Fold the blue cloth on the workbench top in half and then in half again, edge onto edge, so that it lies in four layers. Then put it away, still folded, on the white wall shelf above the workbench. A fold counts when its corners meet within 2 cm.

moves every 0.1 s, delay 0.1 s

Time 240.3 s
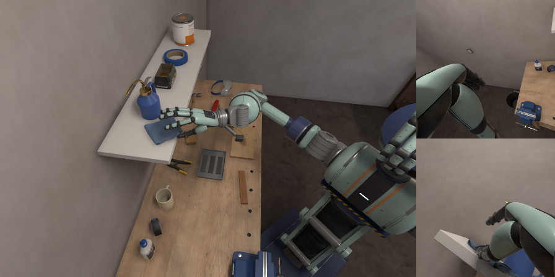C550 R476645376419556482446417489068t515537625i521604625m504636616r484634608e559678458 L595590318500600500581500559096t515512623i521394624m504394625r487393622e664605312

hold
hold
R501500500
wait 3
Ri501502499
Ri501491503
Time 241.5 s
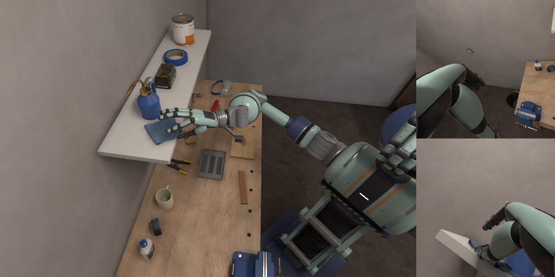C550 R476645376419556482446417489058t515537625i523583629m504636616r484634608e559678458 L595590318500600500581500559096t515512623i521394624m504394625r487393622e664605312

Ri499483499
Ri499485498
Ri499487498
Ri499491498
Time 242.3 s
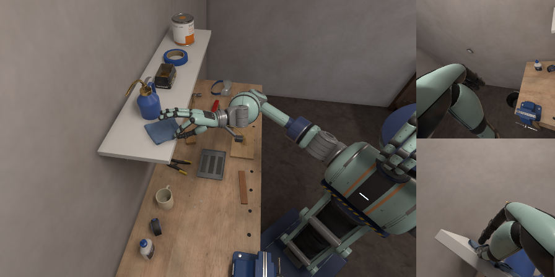C550 R476645376419556482446417489043t516537625i521555626m504634617r484634608e559678458 L595590318500600500581500559096t515512623i521394624m504394625r487393622e664605312

Rm499484508
Rm499483506
Rm498483505
Rm499483504
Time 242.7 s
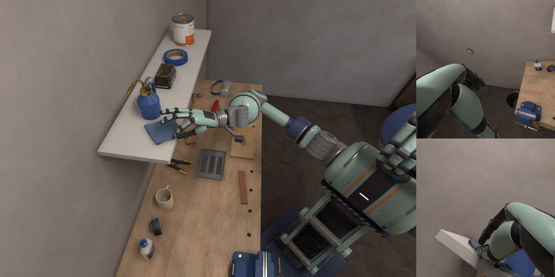C550 R476645376419556482446417489031t516537625i521554625m503611626r484634608e559678458 L595590318500600500581500559096t515512623i521394624m504394625r487393622e664605312

Rm499483502
Rm500483501
Rm501483500
Rm501483499
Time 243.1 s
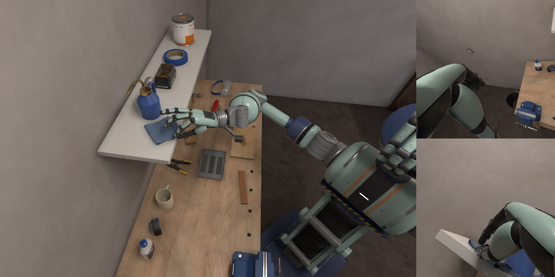C550 R476645376419556482446417489020t516537625i521554625m503589629r484634608e559678458 L595590318500600500581500559096t515512623i521394624m504394625r487393622e664605312

Rm501483498
Rm501484497
Rm501484496
Ri499495498m500496499
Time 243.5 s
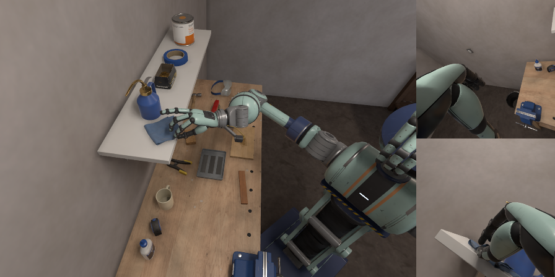C550 R476645376419556482446417489009t516537625i521554625m504567625r484634608e559678458 L595590318500600500581500559096t515512623i521394624m504394625r487393622e664605312

Ri499495497m500491500
Rm501486493
Ri500496497m501485493
Ri500495497m501486492
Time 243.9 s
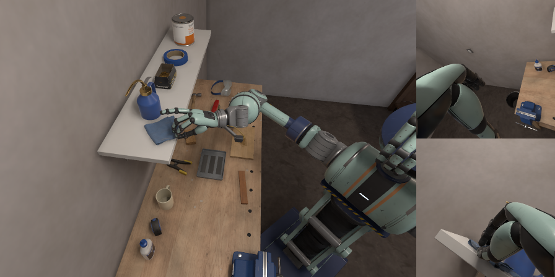C550 R476645376419556482446417489000t515536625i520550623m505552619r484634608e559678458 L595590318500600500581500559096t515512623i521394624m504394625r487393622e664605312

Ri500495497m500487491
Rm500490492
Rm500494493
Rm500496495
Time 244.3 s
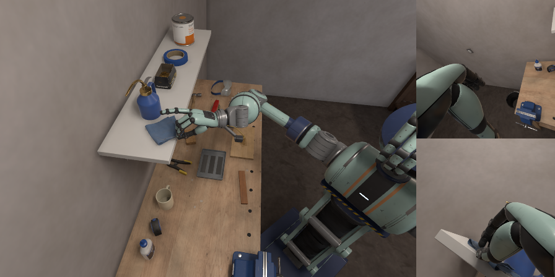C550 R476645376419556482446417489000t516533625i521547621m505541612r484634608e559678458 L595590318500600500581500559096t515512623i521394624m504394625r487393622e664605312

Rm500497496
hold
hold
R501495502
R500493503
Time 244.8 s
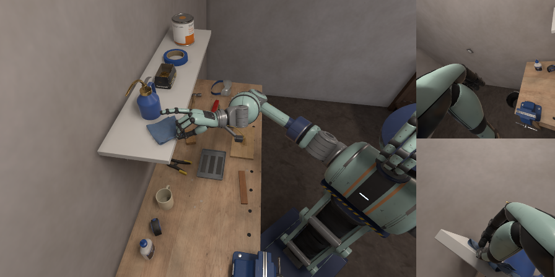C550 R476645376419556482446417488000t516533625i521547620m505540609r484634608e559677458 L595590318500600500581500559096t515512623i521394624m504394625r487393622e664605312

R499491504500497500500
R498492505500494500500
R498493506500493501500
R498495506500493501500
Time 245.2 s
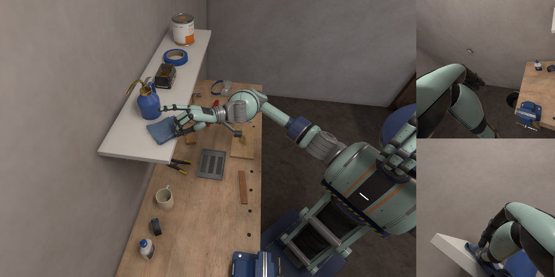C550 R475642377420556477447417485000t516533625i521547620m505540609r484634608e560678459 L595590318500600500581500559096t515512623i521394624m504394625r487393622e664605312

R497496507500493500500t499503499
R496497507500492500500
R496498506500492500500
R496499506500493500500
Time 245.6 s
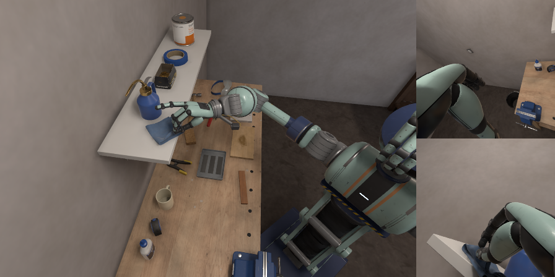C550 R473641379423556468449417479000t516533625i521547620m505540609r484634608e562679461 L595590318500600500581500559096t515512623i521394624m504394625r487393622e664605312

R496499506500493500500
R496499506500493500500
R499498504
hold
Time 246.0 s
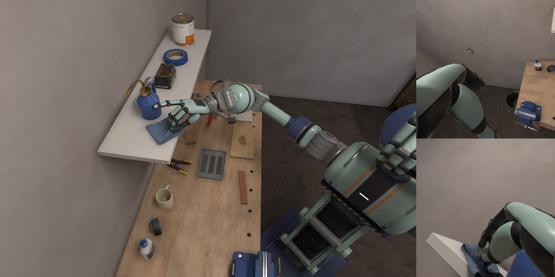C550 R471641380426556462451417474000t516533625i521547620m505540609r484634608e563680462 L595590318500600500581500559096t515512623i521394624m504394625r487393622e664605312

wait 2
R501499501
hold
R501499501502499494500
R501499500505497488500
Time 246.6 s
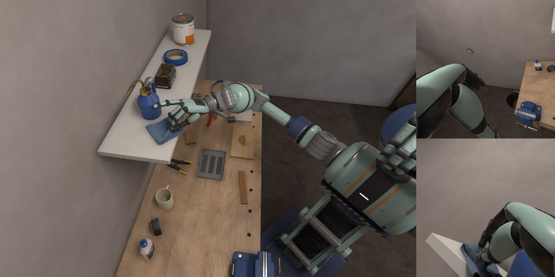C550 R471641380427556462450417474000t516533625i521547620m505540609r484634608e562679461 L595590318500600500581500559096t515512623i521394624m504394625r487393622e664605312

R502498498507496486500
R502499497508496485500
R501499498508497485500
R501499499507497485500
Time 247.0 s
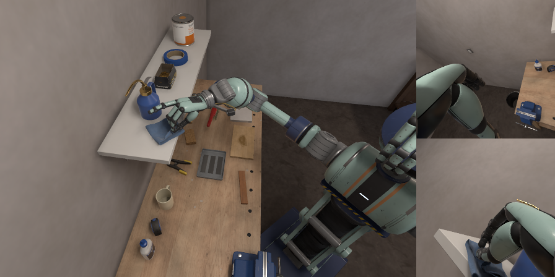C550 R472642379443574465436433463000t516533625i521546620m505539608r484634608e558674455 L595590318500600500581500559096t515512623i521394624m504394625r487393622e664605312

R502500499507497485500
R502500499508497485500
R502500499508498485500
R501500499508498485500e487474468
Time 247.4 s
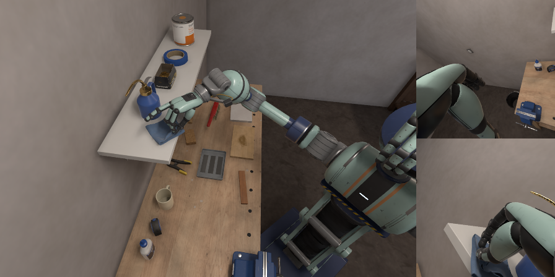C550 R472643379462588471425452454000t516533625i521546620m505539608r484634608e553666447 L595590318500600500581500559096t515512623i521394624m504394625r487393622e664605312

R501500498508498485500
R502500499507498487500
R502501500505499491500
R502500501
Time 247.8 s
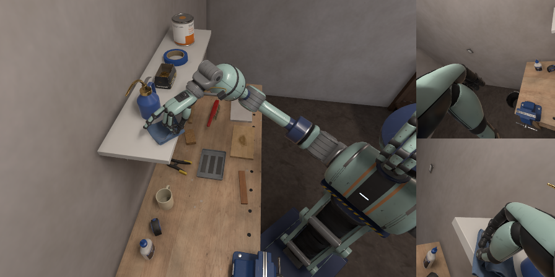C550 R473644378482596480419473448000t515533625i521546620m505539608r484634608e551658439 L595590318500600500581500559096t515512623i521394624m504394625r487393622e664605312

hold
hold
hold
Ri500511505r501493504
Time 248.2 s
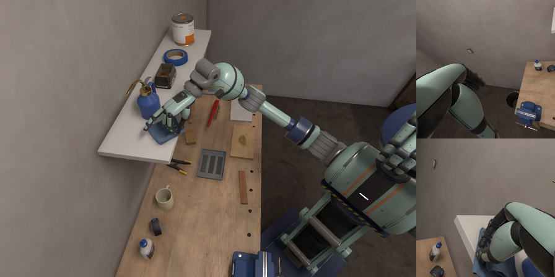C550 R473644378483597481419475447000t515533625i521546620m505539608r484634608e551658439 L595590318500600500581500559096t515512623i521394624m504394625r487393622e664605312

Ri500510503r502485509
Ri499512503r502485509
Ri499516504r502485507
Ri500516503r501490504
